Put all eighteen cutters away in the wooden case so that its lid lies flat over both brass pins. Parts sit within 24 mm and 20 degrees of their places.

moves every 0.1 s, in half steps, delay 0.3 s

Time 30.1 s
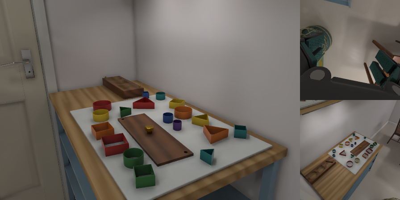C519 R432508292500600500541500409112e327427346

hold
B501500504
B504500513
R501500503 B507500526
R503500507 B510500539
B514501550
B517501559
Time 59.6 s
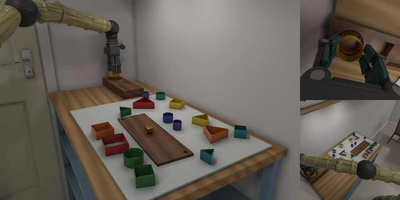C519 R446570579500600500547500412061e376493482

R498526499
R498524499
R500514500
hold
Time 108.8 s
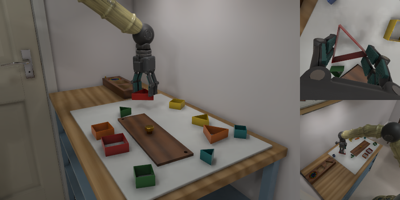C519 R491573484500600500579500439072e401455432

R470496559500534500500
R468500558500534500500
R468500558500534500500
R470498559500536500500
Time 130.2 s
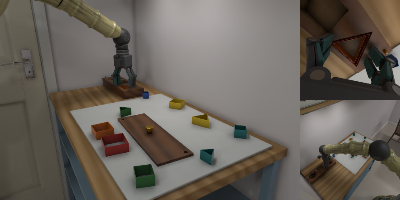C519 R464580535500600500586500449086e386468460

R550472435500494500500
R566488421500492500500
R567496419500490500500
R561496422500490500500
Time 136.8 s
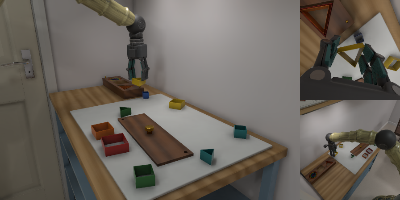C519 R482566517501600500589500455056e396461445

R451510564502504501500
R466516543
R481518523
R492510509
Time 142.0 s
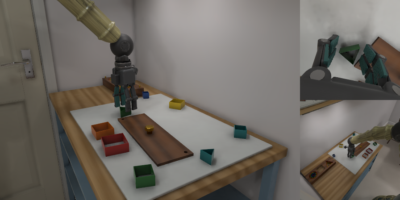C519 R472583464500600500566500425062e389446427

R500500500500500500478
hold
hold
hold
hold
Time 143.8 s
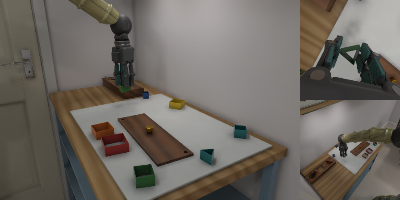C519 R470565491500600499575500433044e380446435

R490502607502486501500e508542552
R491502605502486501500
R491504598503488499500
R492510585503492499500
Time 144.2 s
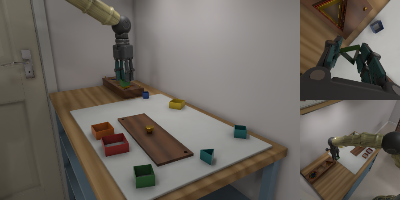C519 R467566515500600499581499442044e382454446

R494514562
R497518538500498500500
R498516518
hold
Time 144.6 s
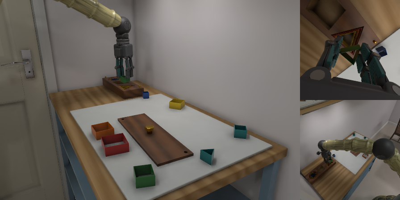C519 R465567535500600500585500448044e384464457

hold
hold
hold
R495512504
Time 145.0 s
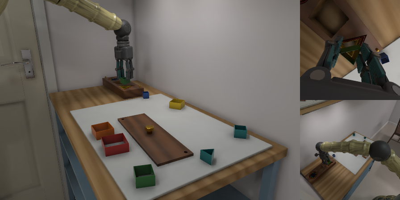C519 R465570539500600500586500449044e385468460

R492524505
R493532503
R497530501
R500526500
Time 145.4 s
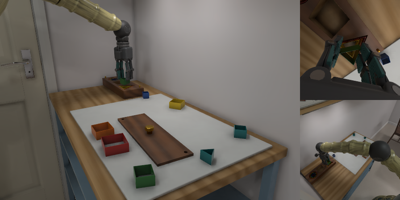C519 R464572539500600500586500449044e385468460

R500524500
hold
R498504499
hold
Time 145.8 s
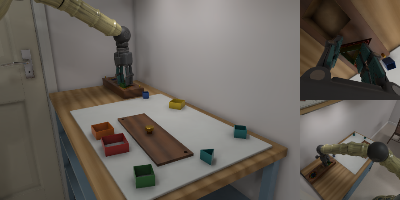C519 R464578539500600499586500449044e386470462

hold
R499500502500498500515
R499500502500498500506
hold
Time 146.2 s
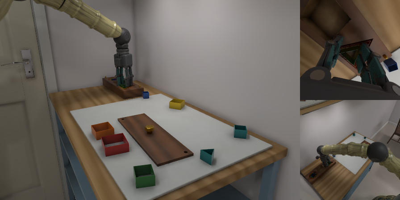C519 R464579539500600500586500449044e386471462

hold
R501496498
R501474494
R506454483
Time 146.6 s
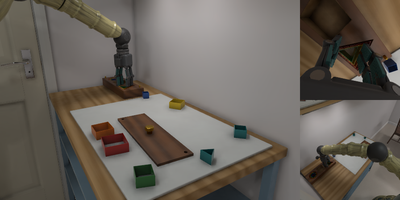C519 R464579539500600500586500449050e386471462

R520456453e499468468
R534470422e508462458
R542486406e517464450
R543496404500498500500e523468448
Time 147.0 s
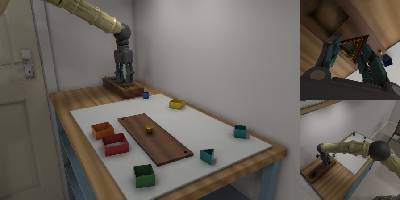C519 R465573537500600500586500449050e386468460

R542498406e525472449
R542498406500498500500e525474449
R543498404500498500500
R543498404
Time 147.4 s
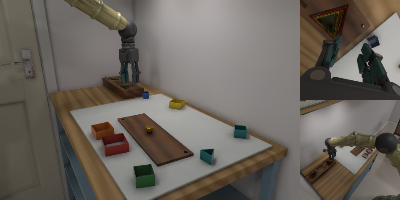C519 R474571516500600500587500450050e389461450

R541500405498498499500
R541500405
R543498404498498499500
R543498404
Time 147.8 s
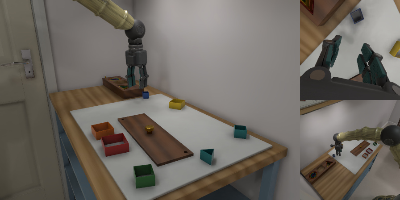C519 R484571495500600501587500451050e395455438

R542500403499498502500
R542498406e525492452
R542498406498498499500e521494454
R540498407e523494448
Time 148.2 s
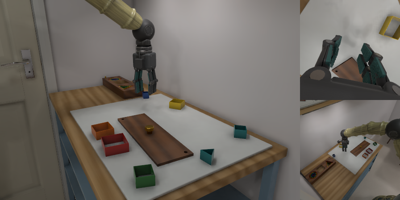C519 R494571474500600500588500453050e402451425

R541498405498498499500e527496446
R543498404e526498448
R543500404500498500500e526500448
R541498405e527502446
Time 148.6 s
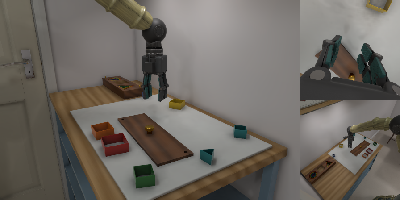C519 R502571456500600500589500454050e408450413

R542496406498498499500
R542498406
R541500405
R541500405500498500500
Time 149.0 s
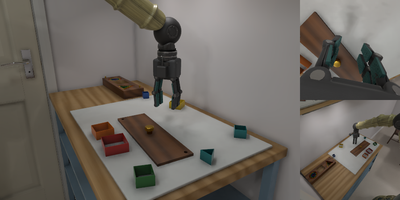C519 R513570432500600501589501455050e414450400

R541498405
R541498405498498499500
R542500406
R540504410
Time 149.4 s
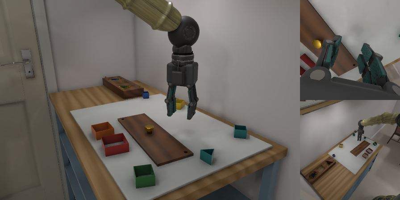C519 R522570411500600501590501456050e420451387

R534510420498498499500
R527518434
R517522461
R507522481
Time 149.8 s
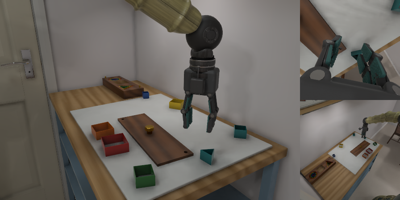C519 R531571390500600500590500457050e426455375

R501512494
hold
hold
hold
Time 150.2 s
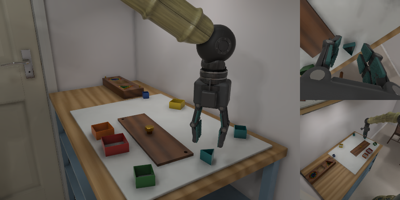C519 R535577382500600500591500458050e430459370

hold
hold
R499516502
R501534503502498501500
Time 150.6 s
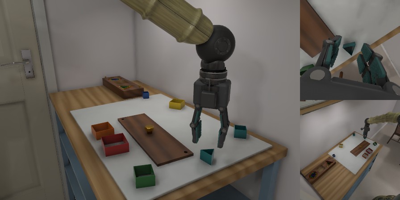C519 R535576382500600500591500458050e430459370

R501536503
R497526501
R494512501
hold
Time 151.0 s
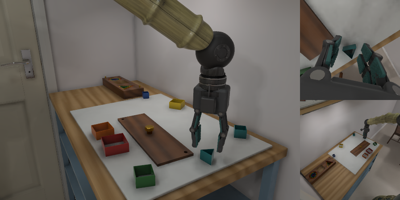C519 R535581383500600500591500459050e431461370

R496494502
hold
hold
hold
